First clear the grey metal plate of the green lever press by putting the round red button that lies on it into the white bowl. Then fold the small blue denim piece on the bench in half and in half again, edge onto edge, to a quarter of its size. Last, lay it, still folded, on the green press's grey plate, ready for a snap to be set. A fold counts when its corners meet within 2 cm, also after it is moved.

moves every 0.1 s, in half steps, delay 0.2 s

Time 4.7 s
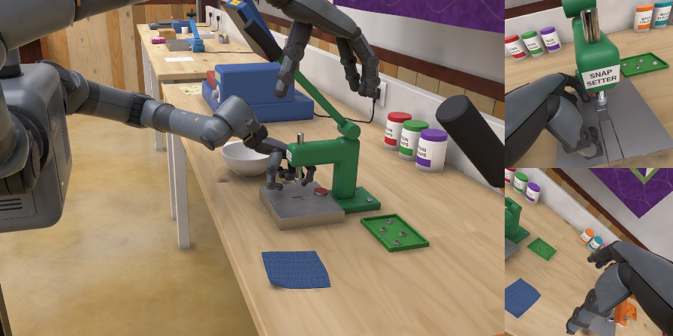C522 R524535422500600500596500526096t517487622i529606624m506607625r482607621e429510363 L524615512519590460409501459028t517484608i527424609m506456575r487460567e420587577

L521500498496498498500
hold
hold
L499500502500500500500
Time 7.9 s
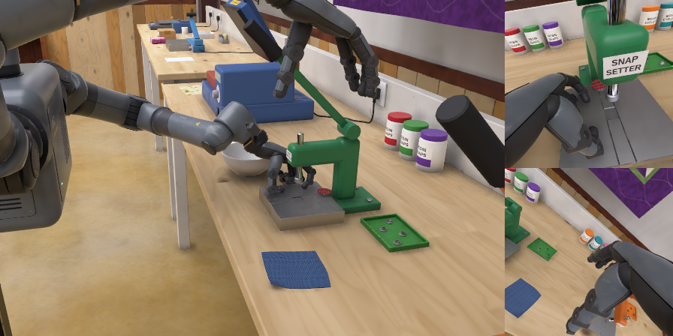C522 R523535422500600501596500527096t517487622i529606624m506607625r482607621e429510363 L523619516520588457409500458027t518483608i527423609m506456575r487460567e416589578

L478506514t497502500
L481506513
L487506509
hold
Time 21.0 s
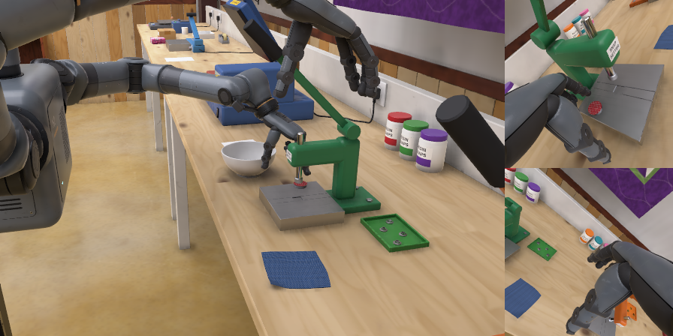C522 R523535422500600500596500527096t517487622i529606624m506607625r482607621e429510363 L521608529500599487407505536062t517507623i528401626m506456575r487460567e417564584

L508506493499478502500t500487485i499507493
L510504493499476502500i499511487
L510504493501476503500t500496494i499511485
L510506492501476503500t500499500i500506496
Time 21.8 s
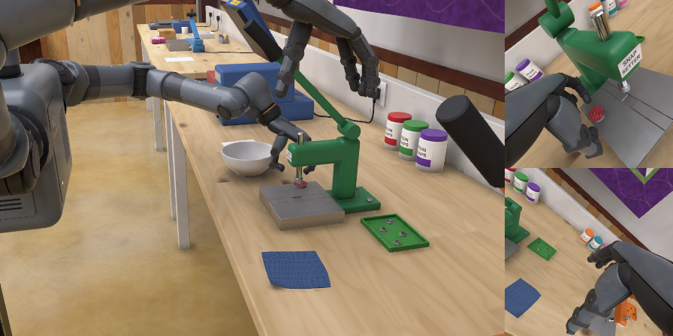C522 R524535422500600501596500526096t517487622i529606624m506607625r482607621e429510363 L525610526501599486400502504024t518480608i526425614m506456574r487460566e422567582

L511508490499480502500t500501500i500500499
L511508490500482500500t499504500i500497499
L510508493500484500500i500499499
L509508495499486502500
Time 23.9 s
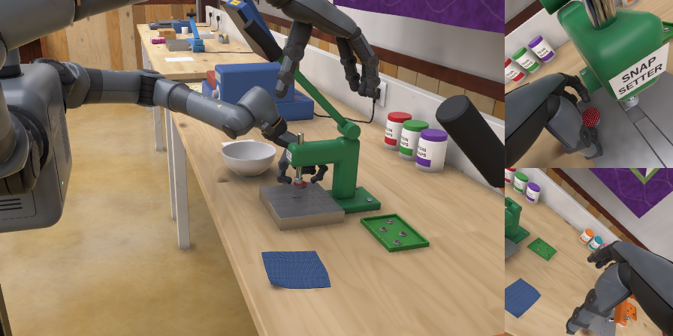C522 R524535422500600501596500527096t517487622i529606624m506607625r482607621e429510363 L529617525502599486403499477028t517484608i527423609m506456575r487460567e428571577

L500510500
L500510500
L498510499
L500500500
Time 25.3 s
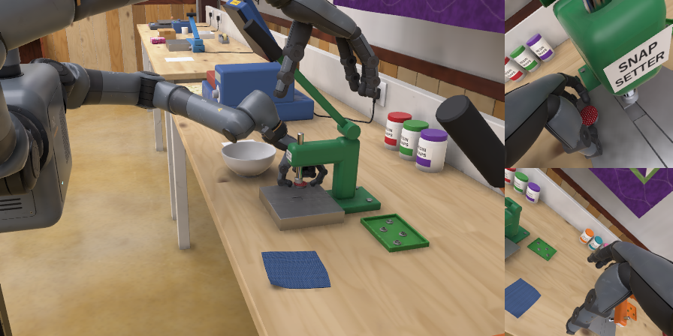C522 R524535422500600501596500526096t517487622i529606624m506607625r482607621e429510363 L529619525502599486403499477024t517482607i526426609m506456575r487460567e428573576

Lt500498500i499505500
Lt500498500i500505500
Lt500497500i500505500
Lt500501500i500501499
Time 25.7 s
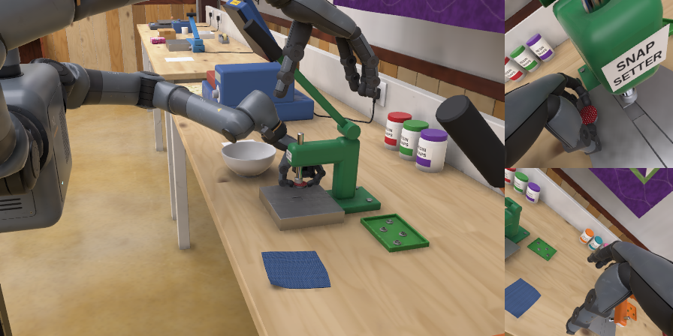C522 R524535422500600501596500526096t517487622i529606624m506607625r482607621e429510363 L529619524502599486403499477018t517478608i526432609m506456575r487460567e428573576

L499502502t501498499i500503498m500500498r500500498
Lm500500497r500500497
L500504500t501496499i500504499
Lt500497499m500500497r500500497
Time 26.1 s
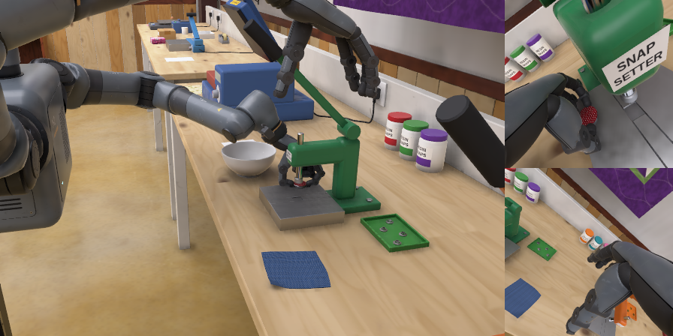C522 R524535422500600501596500526096t517487622i529606624m506607625r482607621e429510363 L529619524502599486403499477017t517478608i526434609m506456574r487460566e427573576

Lm500500497r500500497
Lm500500497
Lm500500497r500500497
hold
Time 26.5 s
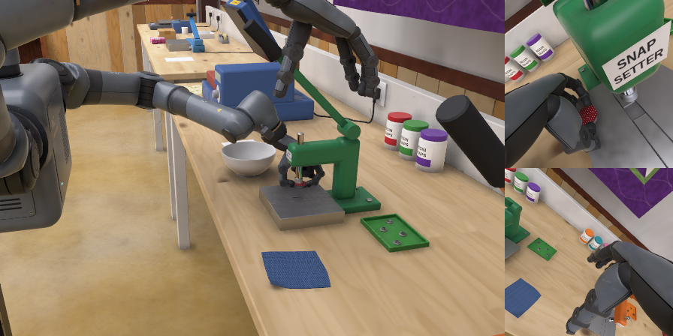C522 R523535422500600501596500527096t517487622i529606624m506607625r482607621e429510363 L529619525502599486403499477015t518476607i526434609m506456570r487460562e427573576

Lm500500497r500499498
hold
hold
L500492500r500499499
L499482502
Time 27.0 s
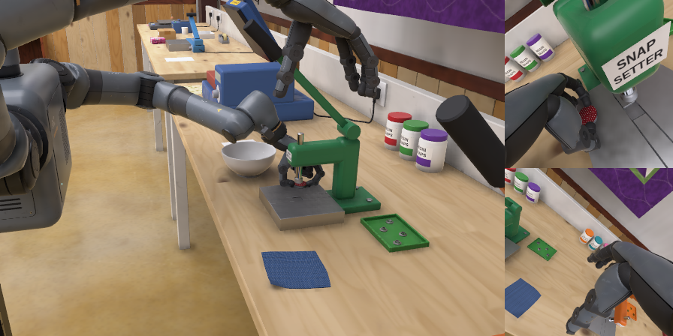C522 R523535422500600501596500527096t517487622i529606624m506607625r482607621e430510363 L529619524502599486403499477014t517476607i526434609m506456566r487459559e427573576

L492474512
L483474523503498499500
L473472532503498497500
L466468542504498495500
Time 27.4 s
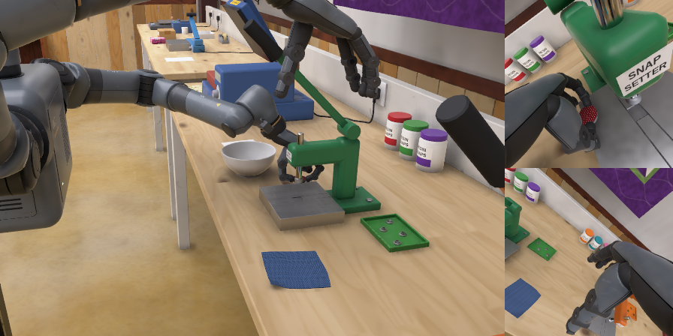C522 R524535422499600501596500526096t517487622i529606624m506607625r482607621e429510363 L528615526502599487403499477014t517476607i526433609m506456566r487458558e427571577

L460464550506496496500
L455462556509496495500
L451462561510494493500
L447466564510494492500e428460533
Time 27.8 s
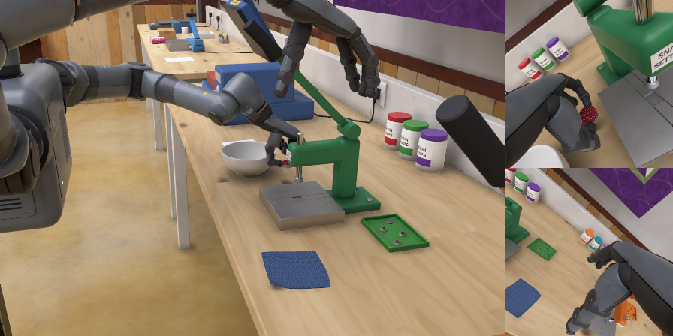C522 R524535422500600501596500527096t517487622i529606624m506607625r482607621e429510363 L520608535506599491403503474014t517476607i526433609m506456566r487458558e418568583

L445478565510492492500
L445492563512492492500
L452502557510494493500
L459506552507496494500
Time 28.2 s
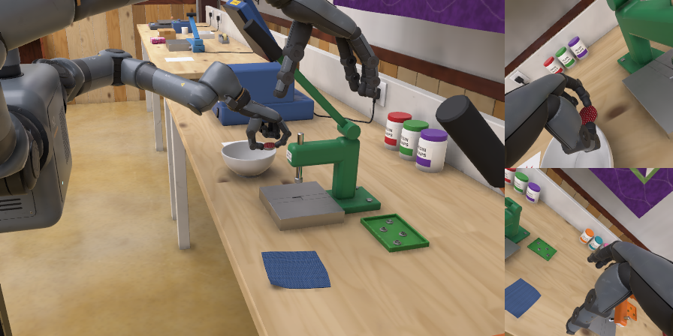C522 R523535422500600501596500527096t517487622i529606624m506607625r482607621e430510363 L508603549513599499405512470014t517476607i526433609m506456566r487458558e403560590

L465510544505498498500
L474508532504498500500
L486504518
hold
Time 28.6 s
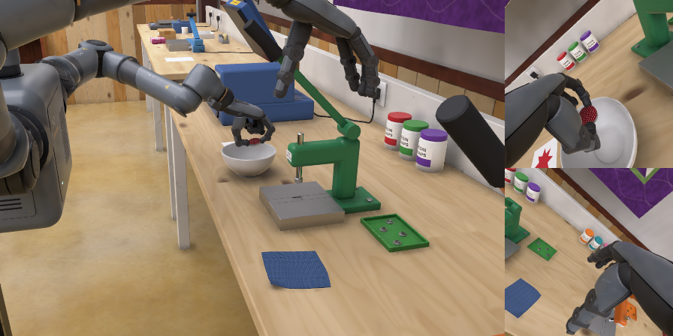C522 R523535422500600501596500527096t517487622i529606624m506607625r482607621e430510363 L500604560516599505407517468014t517476607i526433609m506456566r487458558e390555592

hold
hold
L500514500
L500528500
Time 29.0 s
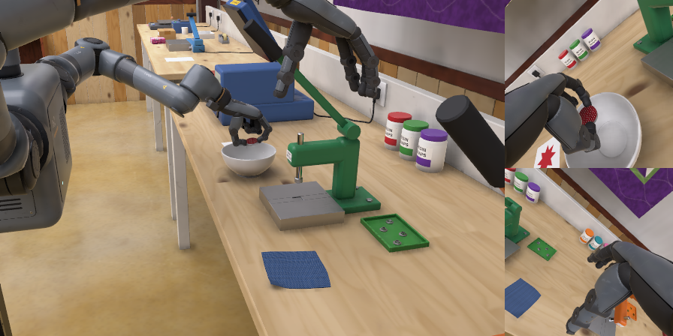C522 R524535422500600501596500526096t517487622i529606624m506607625r482607621e429510363 L499604561516599506407517468014t517476607i526433609m506456566r487458558e387553593

L502538501
L501540503
L500540500
L500536500
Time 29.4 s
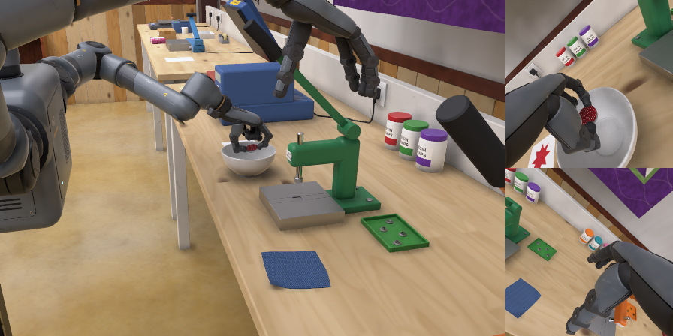C522 R523535422500600501596500527096t517487622i529606624m506607625r482607621e429510363 L499610561516599506407517468014t517476607i526433609m506456566r487458558e388556593

L500532500501500498500
L498526499
L498514499
hold
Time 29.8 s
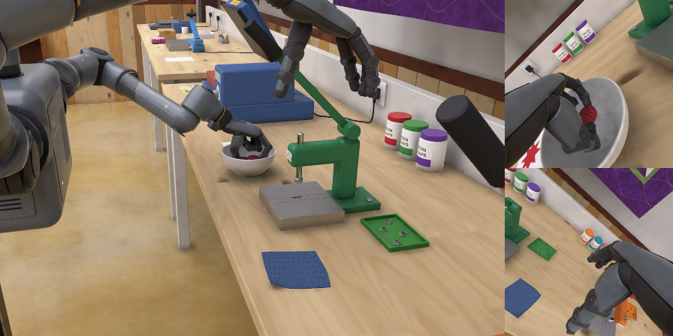C522 R524535422500600501596500527096t517487622i529606624m506607625r482607621e429510363 L499618561516598506407517468014t517476607i526433609m506456566r487458558e389560593

hold
L500500500
Le500494500
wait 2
Lt500499500i500503499
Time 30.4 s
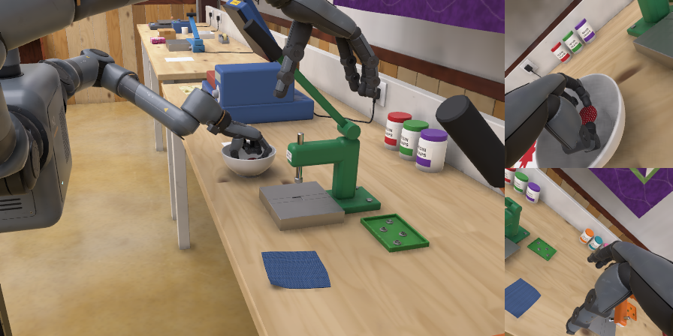C522 R524535422500600500596500527096t517487622i529606624m506607625r482607621e429510363 L499619561516598506407517468014t517476607i526433609m506456566r487458558e389561593

Lt501500500i500501500
Lt500501500i500499500
Lt500502500i500498500
Lt500503500i500498500
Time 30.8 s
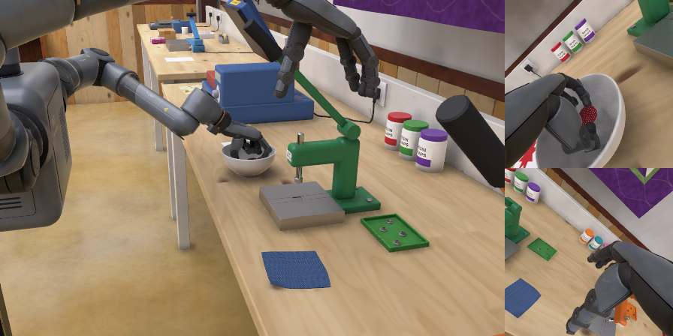C522 R524535422500600501596500527096t517487622i529606624m506607625r482607621e430510363 L499619561517598506407518468015t517476608i526433609m506456566r487458558e389560593

Lt500503500i500497500
Li500496500m500500501r500500501
Lm500500505r500501504
Lm500500506r500502506
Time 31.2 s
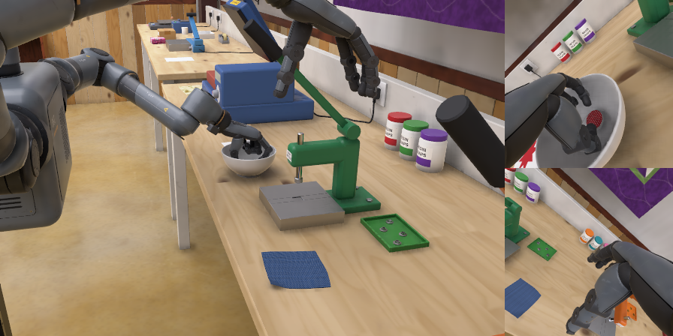C522 R524535422500600501596500526096t517487622i529606624m506607625r482607621e430510363 L499619561517598506407518468019t517479608i526430610m506456566r487458558e389560593

Lm500500506r500501506
Lm500500505r500501504
Li500501500
Lr500500501
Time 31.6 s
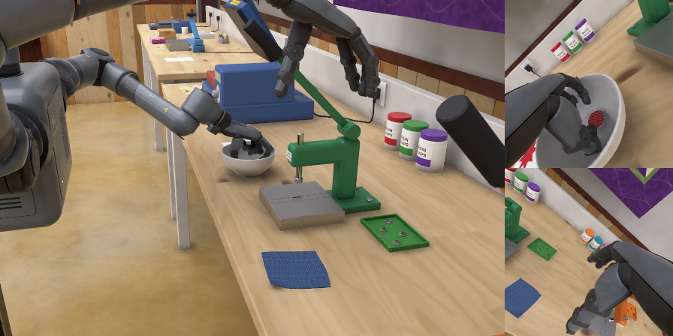C522 R524535422500600501596500526096t517487622i529606624m506607625r482607621e430510363 L499619561517598506407518468022t517480608i526427610m506456571r487460564e389560593

Lr500500501
hold
R500496500 L500496500
R500488500e499490502 L500486500e500486500
R500474500e500476500 L500474500e500470500
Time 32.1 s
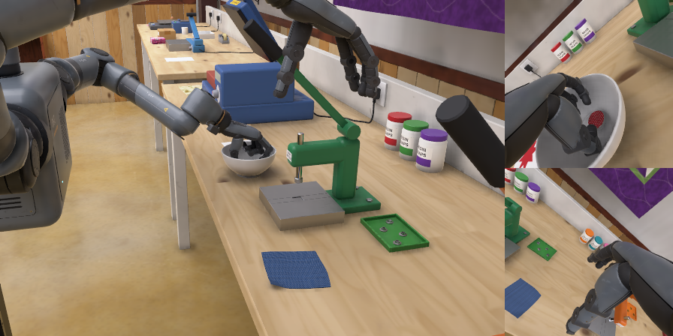C522 R524535422500600501596500526096t517487622i529606624m506607625r482607621e430510363 L499619561517598506407518468021t517480608i526428610m506456575r487460566e389560593

R498460499e500462500 L500460500e500460500
R498450499e499454502 L498450499e500454500
R498446499e500452504 L498446499e500452500
R500452500e501456503 L500452500e500454500
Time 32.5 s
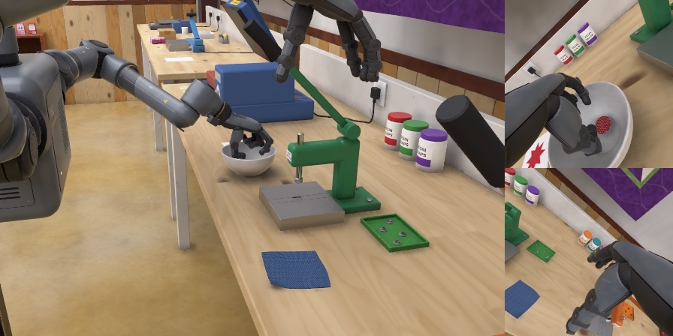C522 R524528422500600501596500526096t517487622i529606624m506607625r482607621e429505363 L499612561517598506407518468021t517480608i526428610m506456575r487460566e389555593

R502458501e500458500 L500458500e500458500
R502460501e500458500 L500460500e500460500
R500458500e500458500 L501460498e500460500
R498458499e500460500 L500460500e502460501
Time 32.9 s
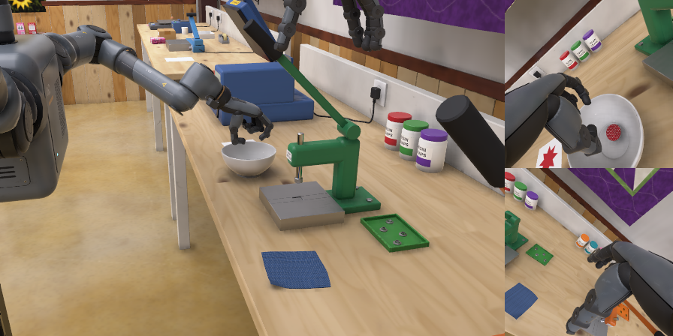C522 R524518422500600501596500527096t517487622i529606624m506607625r482607621e429495364 L499602561517598506407518468021t517480608i526428610m506456575r487460566e389545593

R498460499e500460500 L500460500e500460500
R500460500e500460500 L500460500e500460500
R500460500e500460500 L500458500e500458500
R500462500e501460498 L500460500e500460500
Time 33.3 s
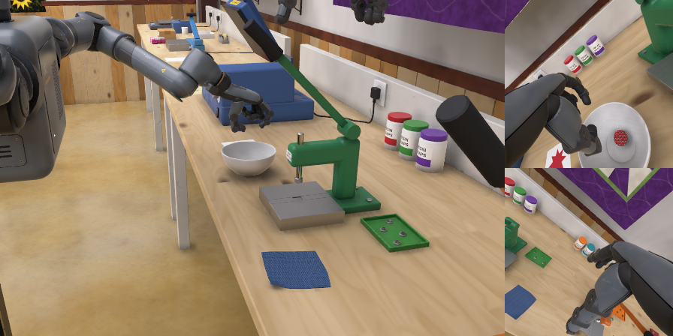C522 R523509422500600500596500527096t517487622i529606624m506607625r482607621e429487364 L499593561517598506407518468021t517480608i526428610m506456575r487460566e389536593

R500464500e502460496 L500464500e500462500
R500472500e501464494 L500472500e502466501
R500486500e500480496 L498486499
R500496500
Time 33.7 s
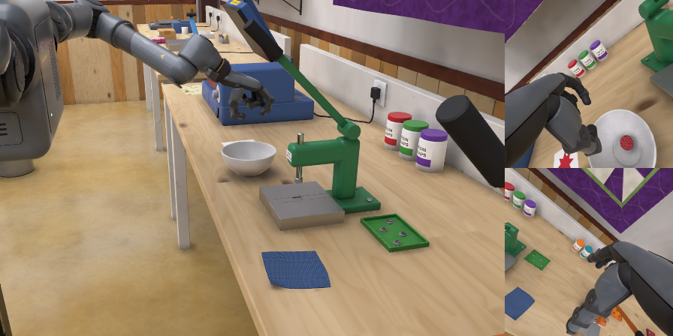C522 R524501422500600501596500526096t517487622i529606624m506607625r482607621e429478364 L499585561517598506407518468021t517480608i526428610m506456575r487460566e389528593

hold
hold
hold
L500498500
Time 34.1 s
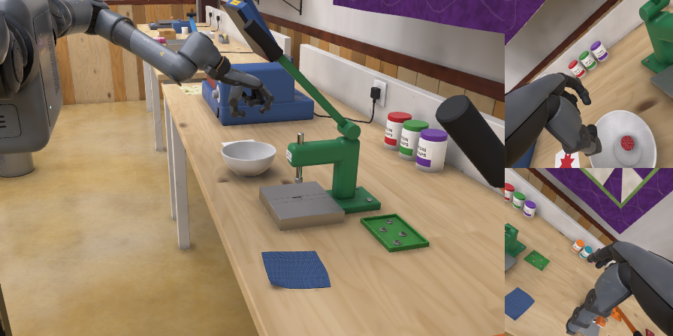C522 R524500422500600501596500527096t517487622i529606624m506607625r482607621e430475363 L499584561516598506407518468021t517480608i526428610m506456575r487460566e389525593

R499500497
R501504492
R505512480500502500500
R508524468500506500500
R511534457500506500500
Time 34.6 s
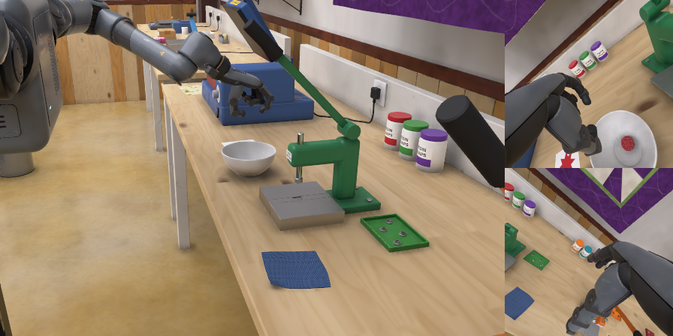C522 R524501421500600500596500526096t517487622i529606624m506607625r482607621e430476363 L499584561517598506407518468021t517480608i526428610m506456575r487460566e389525593

R511544450499506502500e510550463
R511556446499508502500e513564457
R511568446500508500500
R511576452500506500500
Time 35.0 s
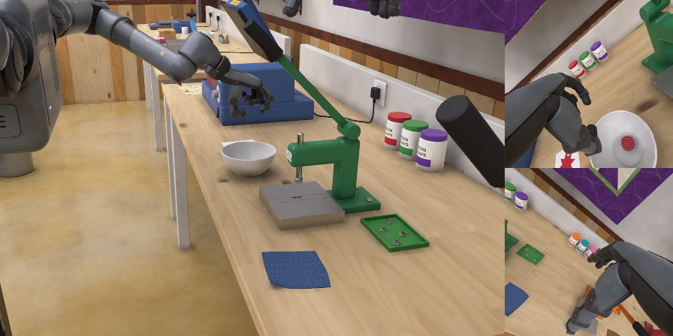C522 R526509412499600500598501522096t517487622i529606623m506607625r482607621e431483357 L499584561517598506407518468021t517480608i526428610m506456575r487460566e389525593

R509586460499506502500
R509600469499508502500e515598472
R506616481500510504500e519612478
R505628498500510504500e519620487
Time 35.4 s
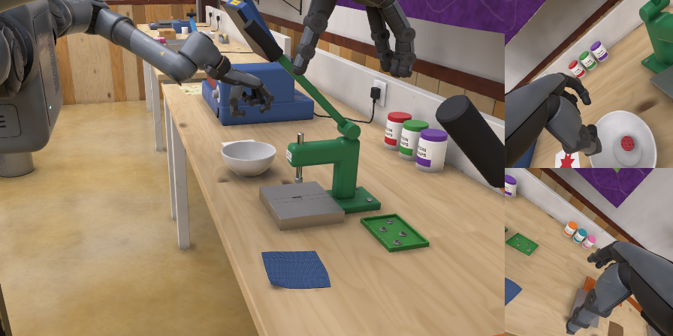C522 R529526402498600500599501516096t517487622i529606623m506607625r482607621e433501348 L499584561517598506407518468021t517480608i526428610m506456575r487460566e389525593

R499642517498510505500e522618501
R491650540495508506500e521618512
R481648562495504506500e524612524
R475630581496502505500e522598530
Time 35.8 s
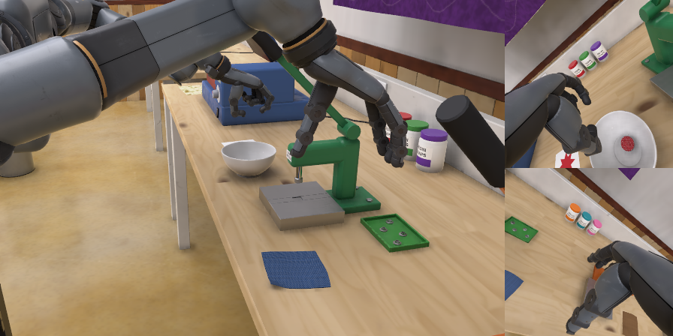C522 R529555402495600500599505509096t517487622i529606623m506607625r482607621e437526345 L499584561516598506407518468021t517480608i526428610m506456575r487460566e389525593

R466614590497498503500e519588535
R463592593e515578535
R460572594501494498500e514568537
R458554589502494496500e512556536
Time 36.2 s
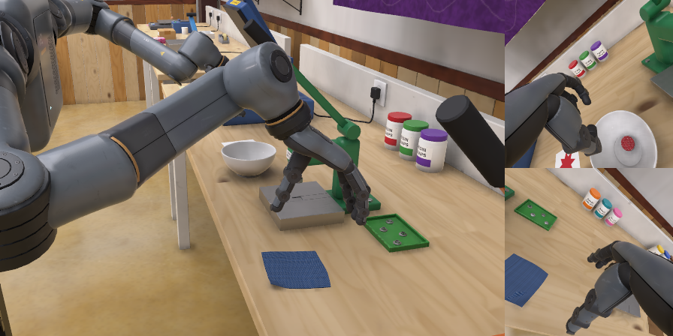C522 R523582420491600497599509508096t517487622i529606623m506607625r482607621e442547351 L499584561517598506407518468021t517480608i526428610m506456575r487460566e389525593

R461538581502494496500e509546533
R466524566503494497500e507536529
R475514550503494497500
R484510530
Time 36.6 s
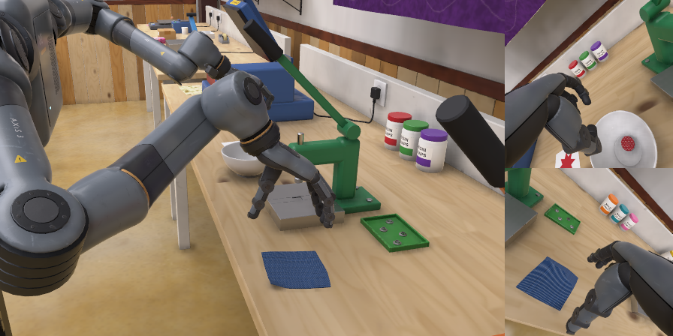C522 R514593438493600498599507512096t517487622i529606623m506607625r482607621e445560359 L499584561517598506407518468021t517480608i526428610m506456575r487460566e389525593

R492504512
hold
hold
hold
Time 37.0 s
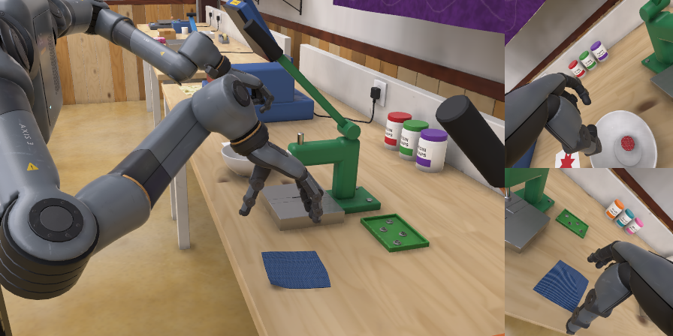C522 R511594443494600499599506514096t517487622i529606623m506607625r482607621e446564362 L499584561517598506407518468021t517480608i526428610m506456575r487460566e389525593

R500500500501500498500
Rr501487502
Rr503461495
Rr505439469
Rr504448451
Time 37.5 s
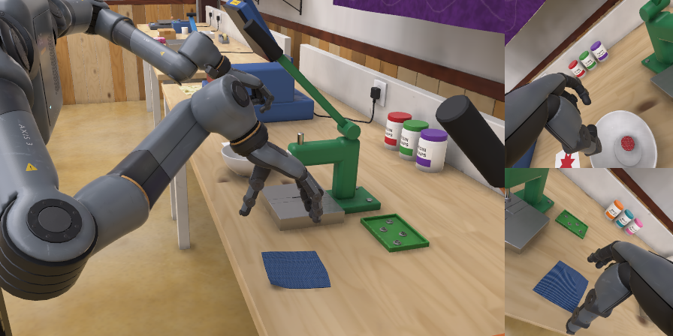C522 R511594443495600499599505514096t517487622i529606623m506607625r482604622e445564362 L499584561517598506407518468021t517480608i526428610m506456575r487460566e389525593

Rr501474456
Rr500494477
Rr500498492
Rr500500495 Li500500499
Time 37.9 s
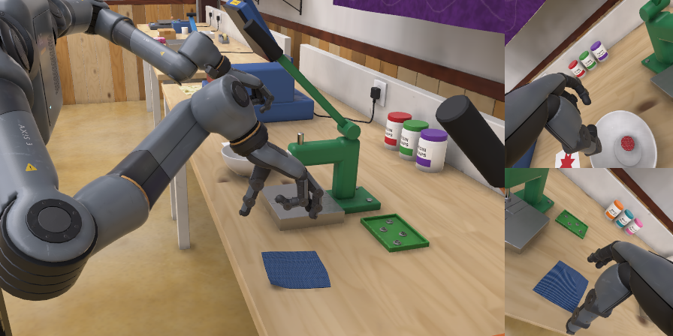C522 R511594443495600499599505514096t517487622i529606623m506607625r487540578e445564362 L499584561517598506407518468021t517480608i526428610m506456575r487460566e389525593

Rr500501496 Lt507496502i500494502m500500503
Lt529481503i502475507m500497520r500501510
Lt546461495i504455505m500462548r500486539
Lt543444479i506442488m500409536r496440551
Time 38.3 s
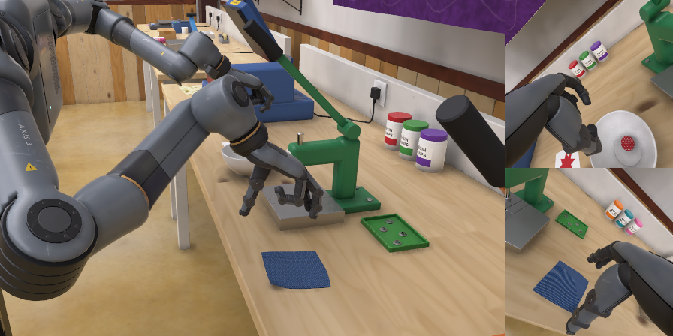C522 R511594443495600499599505514096t517487622i529606623m506607625r487540568e445564362 L499584561517598506407518468021t519479608i526427610m506456575r487460566e389525593

Lt518438466i504459485m500400508r491399521
Lt494451469i502479486
Lt491474482i501493493
Lt491491495i500499499m500498498
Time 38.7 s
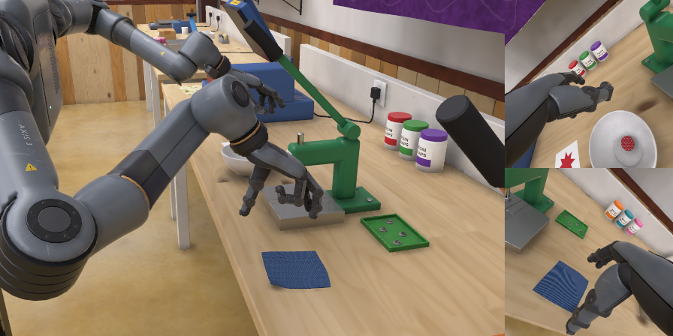C522 R511594443495600499599505514096t517487622i529606623m506607625r487540567e445564362 L499584561516598506407518468036t573425592i532368606m506377623r483406621e389525593

Lt495504507i499508507m500534517r501514509
Lt490511514i498515513m500587507r506564516
Lt483518517i497525518m500600464r508597485
Lt478518512m500568439r506582451
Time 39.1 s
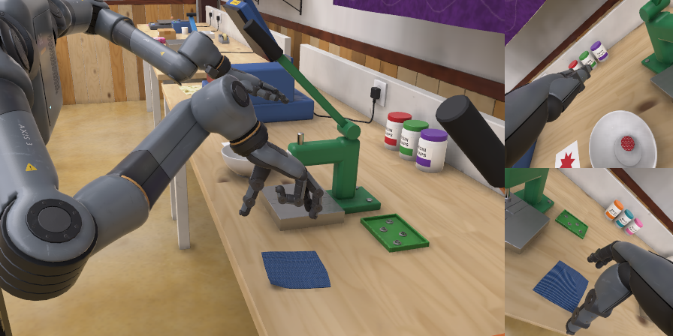C522 R511594443495600499599505514096t517487622i529606623m506607625r487540567e445564362 L499584561517598506407518468021t561400577i533364602m506361614r479363605e389525593

Lt485514509r502540446
Lt491505501i499506502
Lt497503502
Rt500501500i500499500m500499500 Lt497502501r500499494
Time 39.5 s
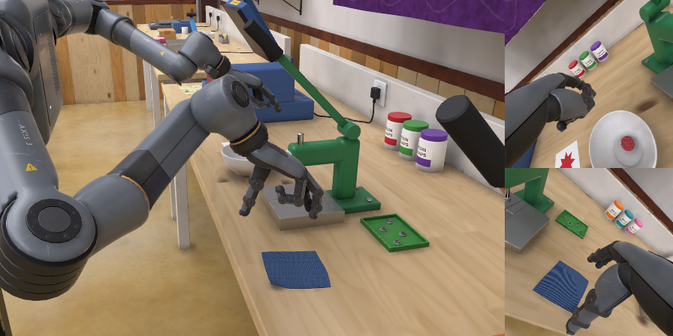C522 R511594443495600499599505514096t517487622i529606623m506607625r487540567e445564362 L499584561517598506407518468000t540420594i530387620m506460569r487463573e389525593

R500504500t500506502i499494501m500493500 L499502493500504500500t498502501
R498510499t500512502i499489501m500488500 L497506483499510502500t499501499
R497516501t500514502i499486501m500488500 L495512472499516502500
R497518503499502502500t500511500i499488500m500488500 L494514464500520500500t500500499
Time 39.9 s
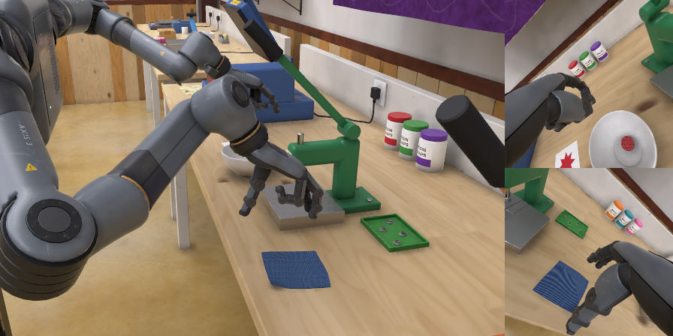C522 R511594443495600499599505514096t517488622i529604624m506605625r487540567e445564362 L499584561517598506407518469000t535423596i529390620m506460565r487463561e389525593

R497518501t500509499i499489500m500488500 L494518456500526500500
R497518501t500508499i499489500m500488500 L493522447501530503500
R497520503502502501500t500512500i499488500m500488500 L491524441501532503500
R497518503t500512500i499488500m500488500 L490524439499534502500
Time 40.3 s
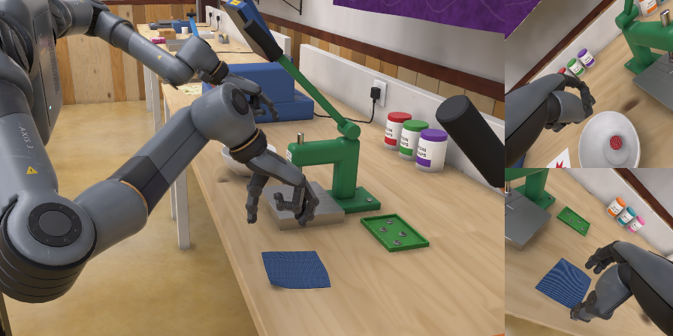C522 R510598443494600499599506513068t517504624i527588625m506589625r487540567e445565363 L498587553516599503403517483000t535423594i530390620m506460565r487463560e389527592

R497518501t500511500i499489500m500488500 L490524439499536502500
R496518500t500510500i499495500m500495500 L491526437499536502500
R495520502499502502500t500507500i500496500m500495500 L491526437499536502500
R497520503t500504499i500495499m500496499r500500499 L491526437499536502500
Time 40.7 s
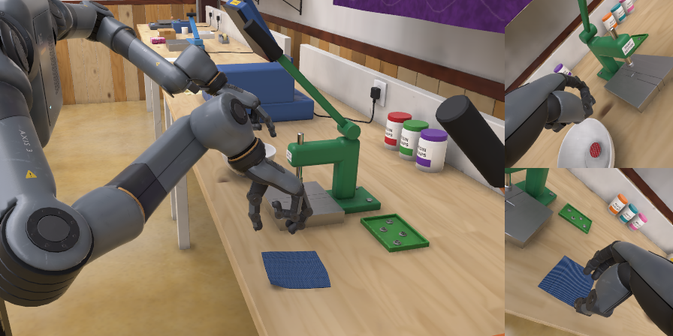C522 R510602444494600500599506512040t517517624i526573625m506574625r487540567e443567363 L496593540515599500401515508000t535423594i530390620m506460565r487463560e392530592

R499520502t500499500i500499500m500499500 L490526439499536502500
R497520501t500501500i500499500m500499500 L490526439501536503500
R495518502500502500500t501513498i500494499m500494499r500500498 L491524437501534503500e536502492
R497518503t500502500i500501500m500499500r500500501 L491524437499534502500
